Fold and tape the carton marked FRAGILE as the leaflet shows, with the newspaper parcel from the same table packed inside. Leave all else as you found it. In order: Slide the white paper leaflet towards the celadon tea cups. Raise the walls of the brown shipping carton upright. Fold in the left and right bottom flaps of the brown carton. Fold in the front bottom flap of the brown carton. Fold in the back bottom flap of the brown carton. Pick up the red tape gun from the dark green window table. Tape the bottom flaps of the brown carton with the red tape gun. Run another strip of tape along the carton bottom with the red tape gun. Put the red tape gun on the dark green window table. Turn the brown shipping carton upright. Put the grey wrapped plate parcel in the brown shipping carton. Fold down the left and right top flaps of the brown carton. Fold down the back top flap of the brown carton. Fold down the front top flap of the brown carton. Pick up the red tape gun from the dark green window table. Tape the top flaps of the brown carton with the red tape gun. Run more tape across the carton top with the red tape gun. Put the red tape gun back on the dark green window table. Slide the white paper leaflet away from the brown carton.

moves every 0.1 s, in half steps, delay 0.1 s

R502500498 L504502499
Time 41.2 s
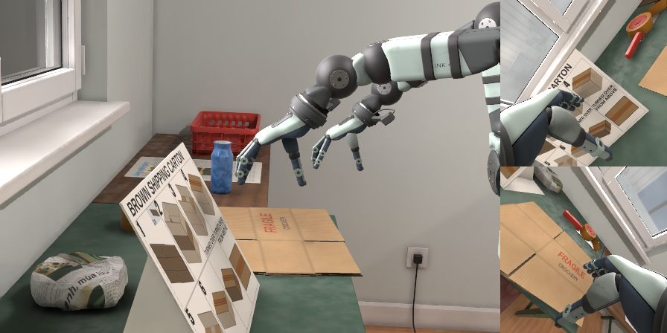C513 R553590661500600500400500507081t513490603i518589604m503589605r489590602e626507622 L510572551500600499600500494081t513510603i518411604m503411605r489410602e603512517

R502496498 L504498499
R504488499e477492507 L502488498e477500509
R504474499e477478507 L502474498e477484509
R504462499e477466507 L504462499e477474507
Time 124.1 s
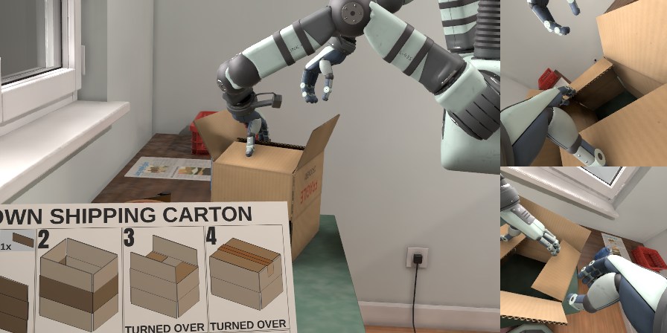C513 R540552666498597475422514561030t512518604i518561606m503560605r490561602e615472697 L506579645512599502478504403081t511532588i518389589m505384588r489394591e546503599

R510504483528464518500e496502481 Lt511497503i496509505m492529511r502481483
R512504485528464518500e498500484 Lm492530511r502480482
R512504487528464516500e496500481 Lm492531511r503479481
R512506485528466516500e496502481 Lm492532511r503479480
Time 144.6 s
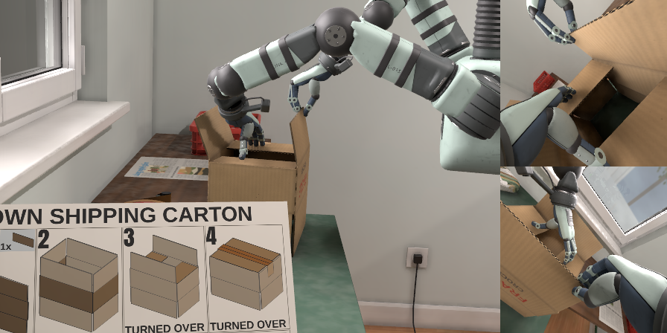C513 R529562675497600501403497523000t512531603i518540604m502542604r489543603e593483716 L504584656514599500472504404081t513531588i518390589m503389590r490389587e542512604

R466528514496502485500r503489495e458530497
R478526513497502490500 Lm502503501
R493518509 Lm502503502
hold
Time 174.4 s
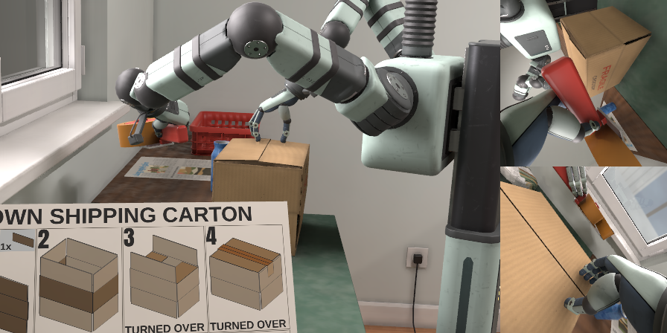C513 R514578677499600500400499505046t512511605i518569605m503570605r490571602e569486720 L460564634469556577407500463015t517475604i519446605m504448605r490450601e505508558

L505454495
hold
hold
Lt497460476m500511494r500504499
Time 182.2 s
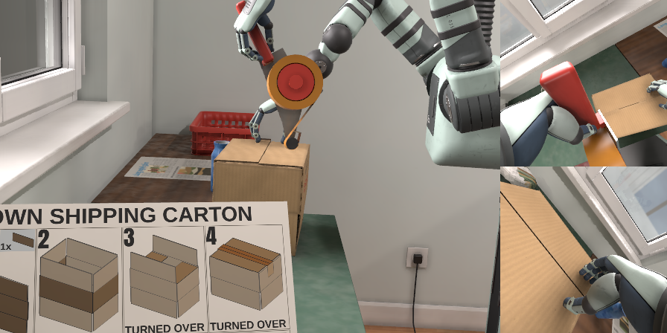C513 R515579677499600499400499506046t514510605i518569605m504569605r490571602e573492723 L506525624541582541581447525016t509476604i518448604m504447604r490446603e583475598

L507508505518442486500
L507510505518442488500
L509512505518444488500
L509514505520444488500t508460477
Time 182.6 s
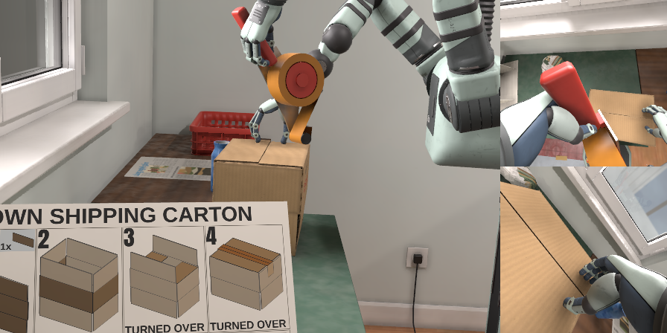C513 R515579677499600499400499506046t514510605i518569605m504569605r490571602e573492723 L507527625524571566558435549016t510476604i518448604m504447604r490446603e584476590

L509514505521444491500
L511514505521444491500
L513516508521444491500
L513520510521444493500
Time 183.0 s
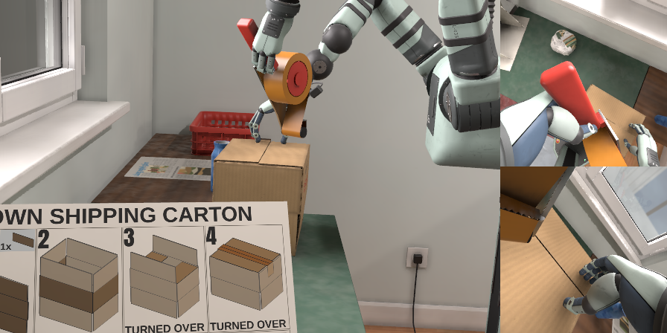C513 R515579677499600499400499506046t514510605i518569605m504569605r490571602e573492723 L508530626497559581530423557016t511476604i518448604m504447604r490446603e587480578

L511522511523444495500t509460477e496536439
L507518509519456494500e487536446
Le490522470
L504500502502496498500
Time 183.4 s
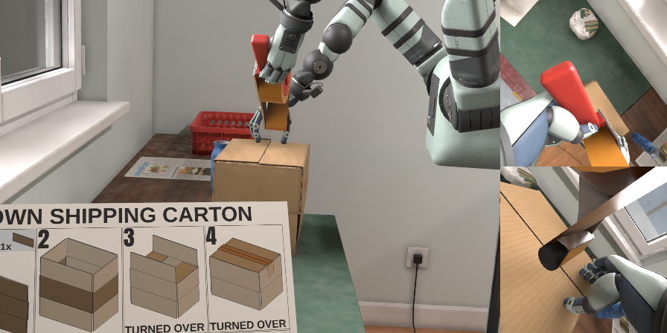C513 R515579677499600499400499506046t514510605i518569605m504569605r490571602e573492723 L509534628469548582508415552016t512476604i518448605m504447604r490447602e585485569

hold
L504496502502500500500
L502498502
hold
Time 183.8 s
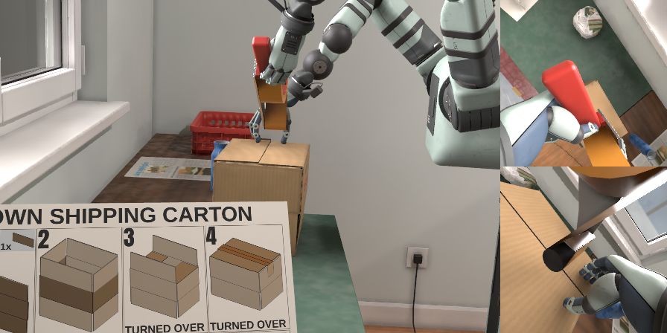C513 R515579677499600499400499506046t514510605i518569605m504569605r490571602e573492723 L509534628469548582507415553016t512476604i518448605m504447604r490447602e586485569

L503496510494500501500
L505492527479498505500e491482535
L505490539471496506500e485476555
L503492541469496506500e486476565
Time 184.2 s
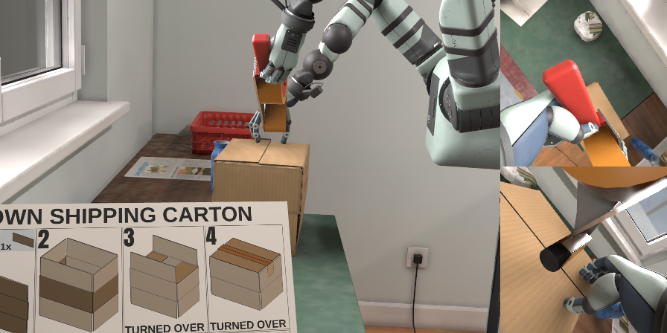C513 R515579677499600499400499506046t514510605i518569605m503569605r490571602e573492723 L509534631467556576509422561016t513476604i518448605m504447604r490447602e584481577

L503492537467498508500e487478569
L505490537467498508500e489482571
L506492529469498506500e494486566
L504500513473498505500t508459476m500511495r500507497
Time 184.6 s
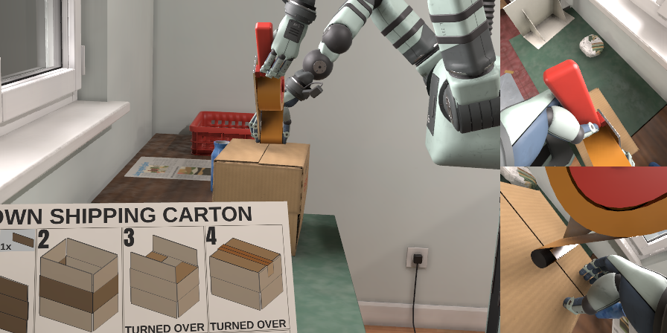C513 R515579677499600499400499506046t514510605i518569605m504569605r490571602e573492723 L510533638462572559511441580016t513476604i518448605m504448604r491448602e582476594

L502504498475498505500
L501502490475500505500
L501500492482500502500
Lt502460477i499525488r500503499
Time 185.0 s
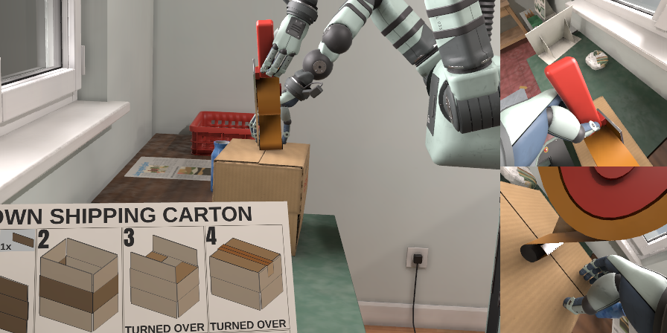C513 R515579677499600499400499506046t514511605i518570605m503570605r490571602e573492723 L510533636460580544513457590015t518475604i518447605m504448604r490451601e584474603

hold
hold
L504500502
L504500502500502502500
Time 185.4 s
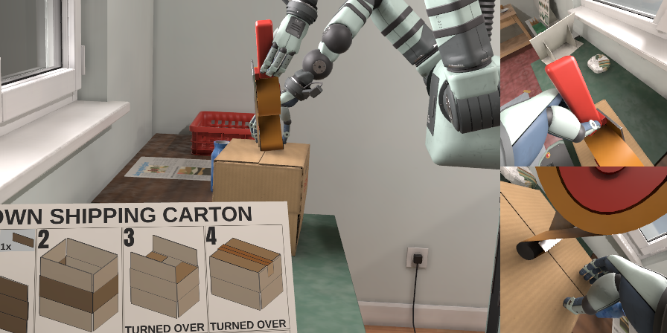C513 R515579677499600499400500506046t514511605i518570605m503570605r490571602e573492723 L509533636460581543512459590015t518475604i517446605m504448604r490451601e584474604

L501500496501508506500t500461477
L500500488501514510500
L498500482502516512500e499506443
L499500480503514510500e494512437
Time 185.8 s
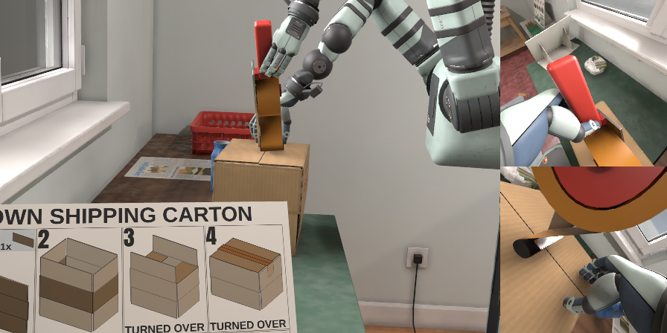C513 R515579678499600499400500506047t514510605i518570605m503570605r490571602e573492723 L509534634459579546521459589015t517475604i517446605m504448604r490451601e584475596

L499500474501508506500e494514449
L498500469t499461477
L496498467
L496498467
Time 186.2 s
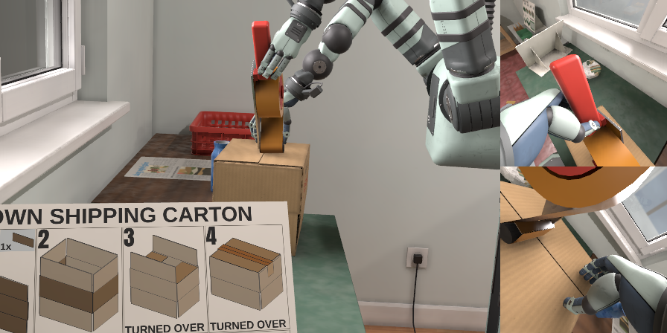C513 R515579677499600499400499506047t514510605i518570605m503570605r490571602e573492723 L508534628458576549527459587015t517475604i517446605m504448604r490451601e584477588

L496498465
L496500467
L498500482
hold
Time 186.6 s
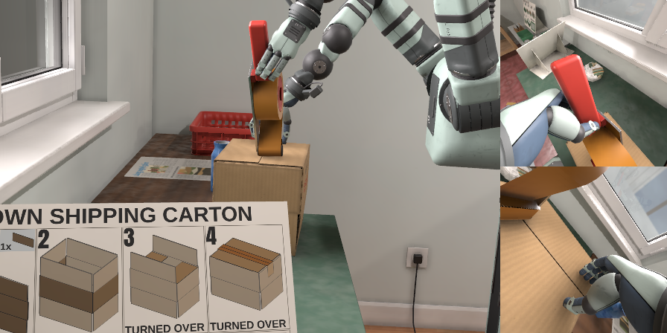C513 R515579677499600499400499506047t514510605i518570605m503570605r490571602e573492723 L507534620458576549527459587015t516475604i517446605m504448604r490450601e585478584

hold
L501496504518500498500
L503494508533500498500t499461477i500526487e487534432
L508492531528498502500e481526459
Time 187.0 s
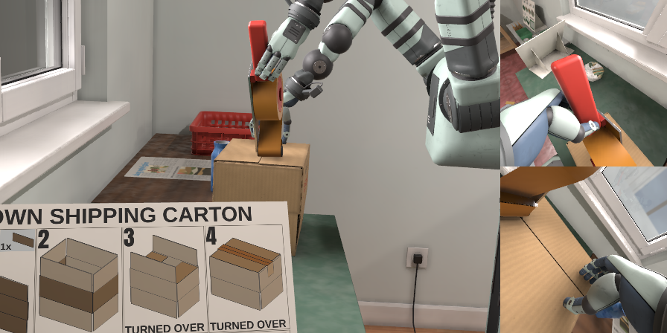C513 R515579678499600499400499506047t514510605i518570605m504570605r490571602e573492723 L507533621459572556526451583016t514475604i517447605m504447604r490449601e584481577

L514492562516494504500i500524488e487504504
L518490581507494505500e490490529
L517492575507494505500t506460478i501522490
L512500550505496505500
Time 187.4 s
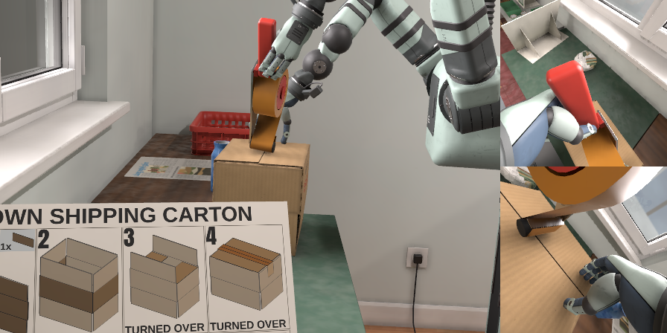C513 R515579678499600499400499506047t513510605i518570605m504570605r490571602e573492723 L509532634455565561525443579016t509475604i516448604m504447604r490446602e582479583

L507508527502498502500
L503510510490500501500t508460477
L502508502477500503500
L502502496475500503500
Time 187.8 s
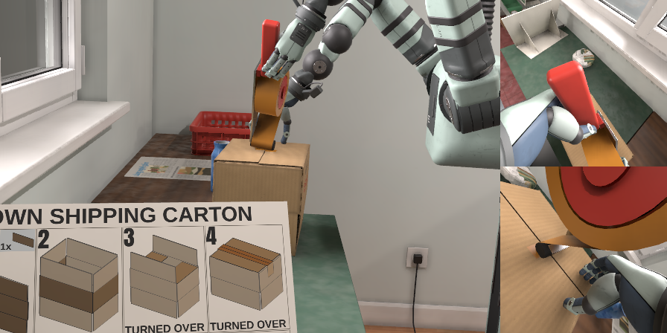C513 R515579677499600500400499506047t513510605i518570605m503570605r490571602e573492723 L510533639453567558525447581016t510476604i515448604m504447604r490447602e581477589

L501500494477500503500
L501500494486500502500
Li502524489
hold
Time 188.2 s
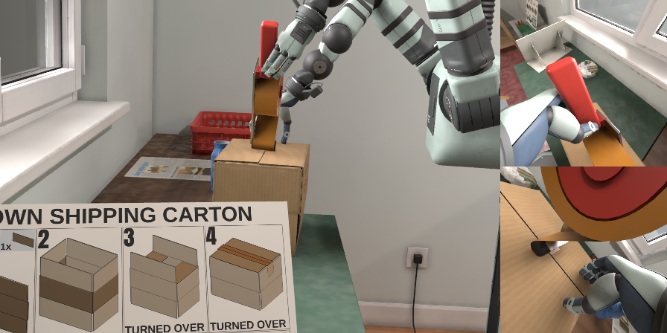C513 R515579677499600499400499506047t514510605i518570605m504570605r490571602e573492723 L510533637451573548526459587015t514475604i515446605m504447604r490449602e582476594

hold
L501500492t502461478i501525488
L500500482
L501500474
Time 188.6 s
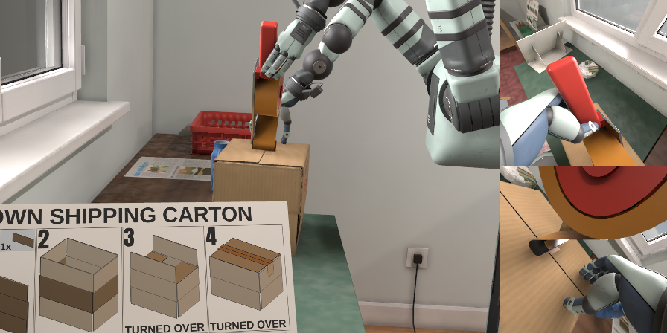C513 R515579677499600499400499506047t514510605i518570605m504570605r490571602e573492723 L510534635451573548526459587016t514475604i516446605m504447604r490449602e583476592

L501500474
L500500472
L498500469
L496500469
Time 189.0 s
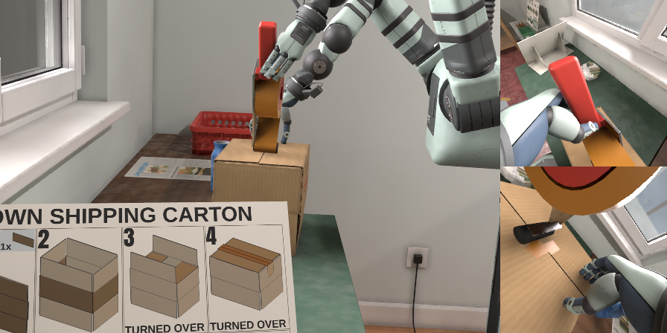C513 R515579677499600499400499506047t514510605i518570605m503570605r490571602e573492723 L509534629451573549526459587016t514475604i516446605m504447604r490449601e584477586

L496498469
L496498467
L498498469
L498500482
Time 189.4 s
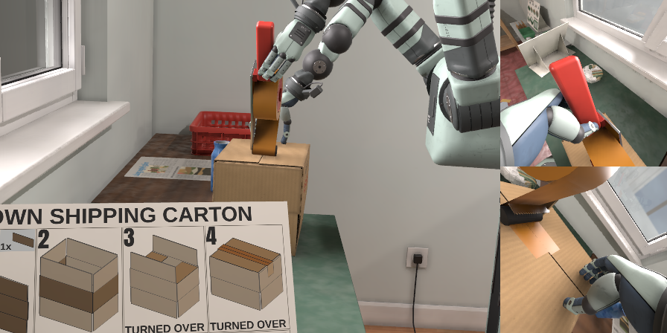C513 R515579677499600499400499506047t514510605i518570605m503570605r490571602e573492723 L508533621451573549526459587016t514475604i516446605m504447604r490449601e585479581

L501500496
hold
hold
L498500486t501461478i501526487
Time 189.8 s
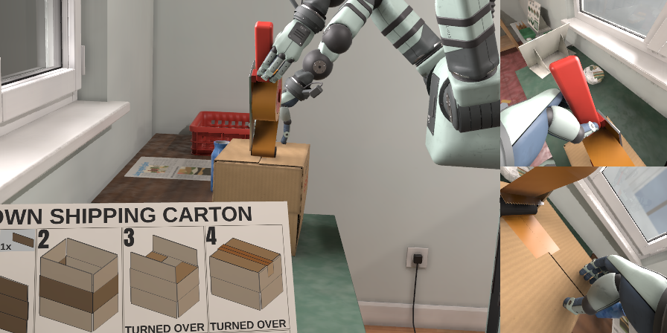C513 R515579677499600499400499506047t514510605i518570605m503570605r490571602e573492723 L508533620451573548526459587016t514475604i516446605m504447604r490449601e585479581

L494500469
L493498459
L495498459
L497500461
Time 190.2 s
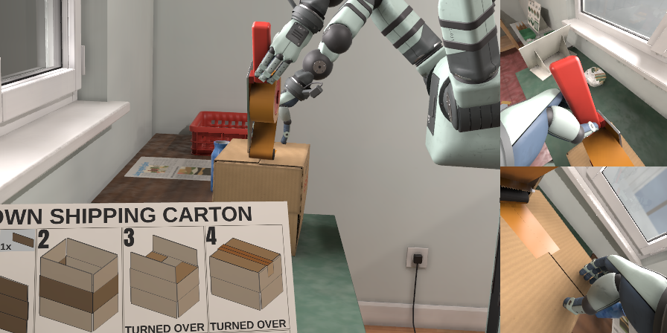C513 R515579677499600499400499506047t514510605i518570605m503570605r490571602e573492723 L506533611451573549526459587016t514475604i516446605m504447604r490449601e587481575

L498500467
L499500480
L501500492502500500500
L500506486516500498500
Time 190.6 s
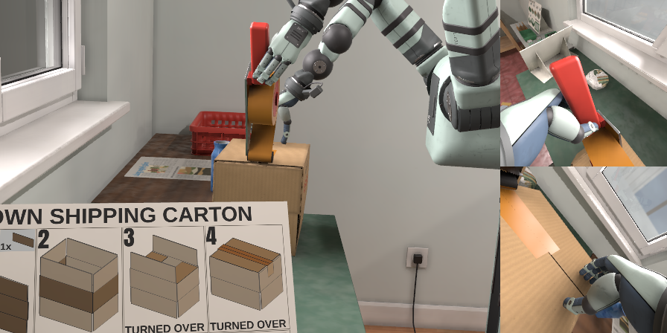C513 R515579677499600499400499506047t514510605i518570605m503570605r490571602e573492723 L506534606451572549526458587016t514475604i516446605m504447604r490449601e588483571

L497514473531500496500
L496520465539500495500e499568415
L497522463541500493500e497580415
L497530461541498491500e494588423
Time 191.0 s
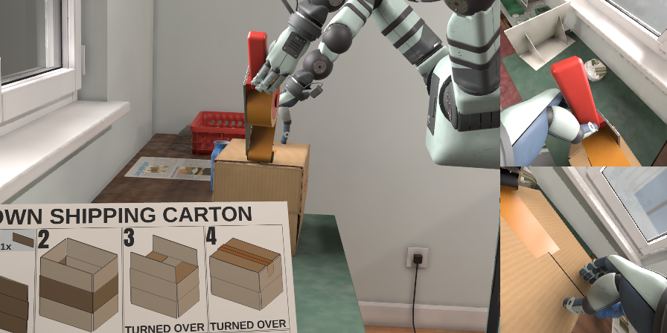C513 R515579677499600499400499506047t514510605i518570605m503570605r490571602e573492723 L505537599454559567523435573016t512475604i516447605m504447604r490448602e588495556

L495538459540496489500e492592433
L493546457540496487500e493594443
L493548457540496487500e498590451
L497548459540496487500e505582460
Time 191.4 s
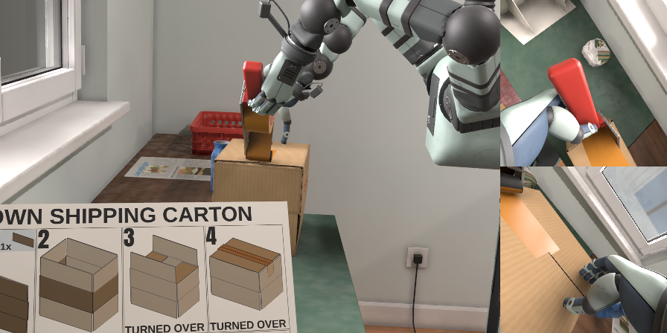C513 R515579677499600499400499506047t514510605i518570605m503570605r490571602e573492723 L503547590457540581514415550016t511475604i516447605m504447604r490447602e587514543

L499546462540496487500e504580468
L499548462538496487500
L497550459540496487500i501524488
L497558463546498490500
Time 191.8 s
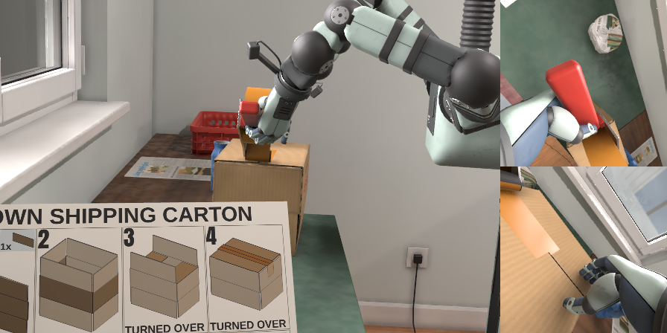C513 R515579677499600499400499506047t514510605i518570605m503570605r490571602e573492723 L502557581457519588504403523016t510475604i516448604m504447604r490446602e588529538

L498566467549500492500
L498570467551500492500t507460478i501523489
L498564467547500494500
L500548466533500496500
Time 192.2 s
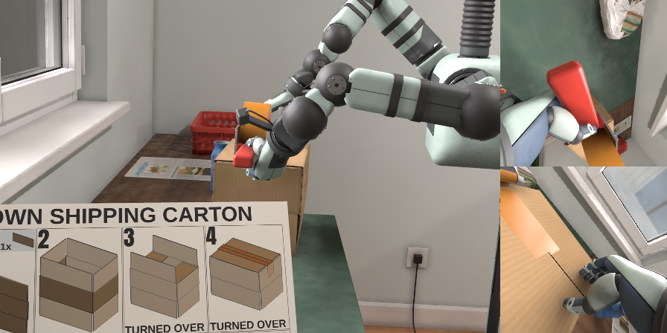C513 R515579677499600499400499506047t514510605i518570605m503570605r490571602e573492723 L501571574458489590498401487016t509475604i516448604m504447604r490446602e590539536

L502532468520500499500t508460478
L500524472514500500500
L497526473512500498500
L498530482
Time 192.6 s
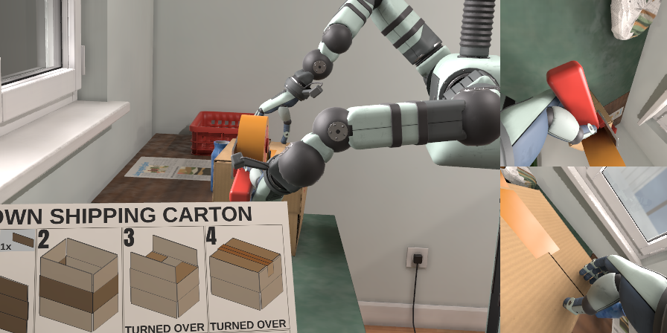C513 R515579677499600499400499506047t514510605i518570605m503570605r490571602e573492723 L500578567458479588497403475016t510475604i516448604m504447604r490446602e588540537

L501532492t509460477
L504520499
hold
hold
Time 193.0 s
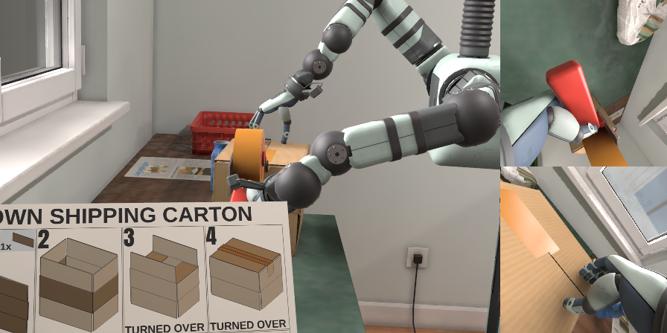C513 R515579677499600499400499506047t514510605i518570605m503570605r490571602e573492723 L500583565458478588496403475016t511475604i516448604m504447604r490447602e586540537

hold
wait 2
L507494505
L509494505
hold
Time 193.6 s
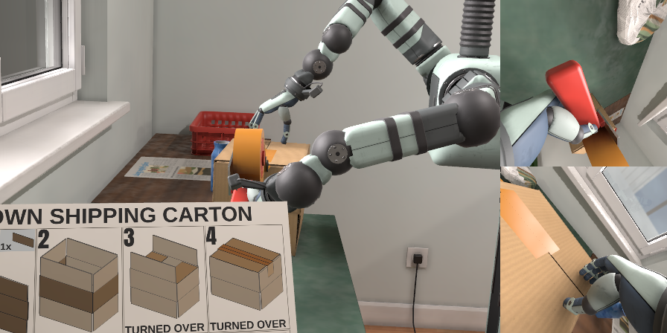C513 R515579677499600499400499506047t514510605i518570605m503570605r490571602e573492723 L500583565458479588496403475016t511476604i516448604m504447604r490447602e587540537

hold
hold
L503470508498504504500
L502442516491508509500t509460477
L504422535477506509500
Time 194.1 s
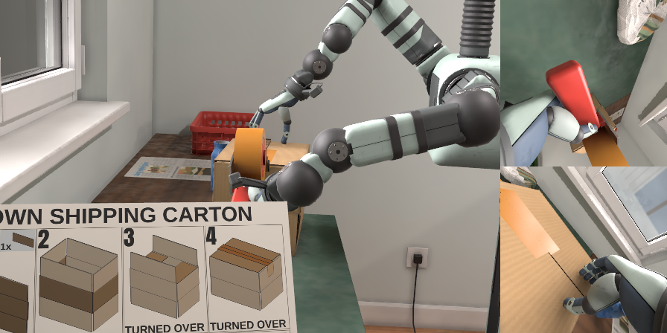C513 R515579677499600500400499506047t514510605i518570605m503570605r490571602e573492723 L500579566460480589498403477016t511476604i516448604m504447604r490447602e587538537

L510418550465502506500
L511412554459500507500
L510410552457500507500e495456509
L509420556459500509500e488458513
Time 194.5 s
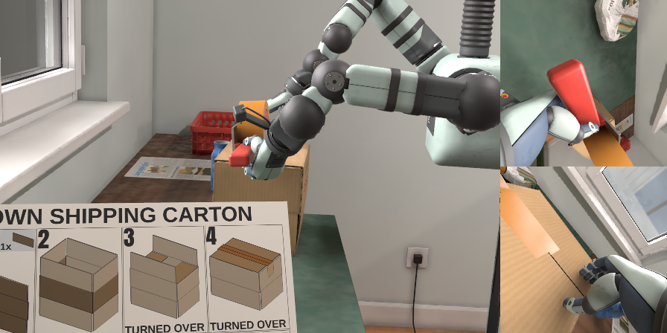C513 R515579677499600499400499506047t514510605i518570605m503570605r490571602e573492723 L501562575462503592504400505016t513476604i516448604m504448604r490448602e588531538

L510434562460500511500
L512444564462500513500
L514446562462500513500
L516446563462500513500
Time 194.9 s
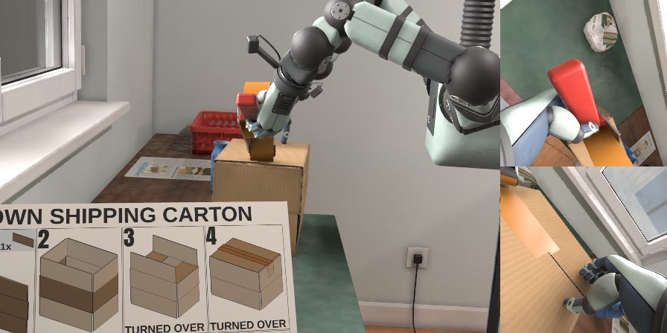C513 R515579677499600499400499506047t514510605i518570605m503570605r490571602e573492723 L503549587460528587512407536016t513476604i516448604m504448604r490449601e587520541

L516446563462500515500
L516448565462500513500
L514448564464500514500
L510462552473500509500
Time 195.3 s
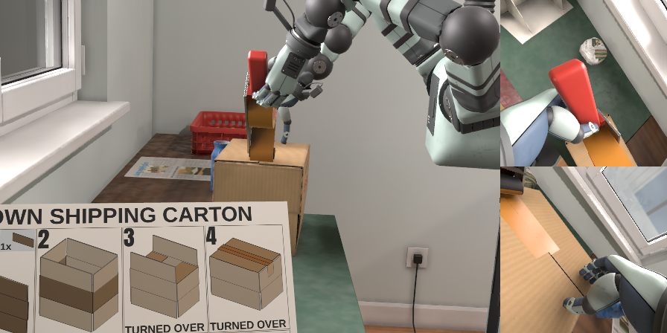C513 R515579677499600499400499506047t514510605i518570605m503570605r490571602e573492723 L506539600456549575521424562016t513476604i516448604m504448604r490449601e585503551

L506478535481500504500
L505486525486500502500
L505486523488500502500t506459476m499510496r500504499
L505486523488500502500
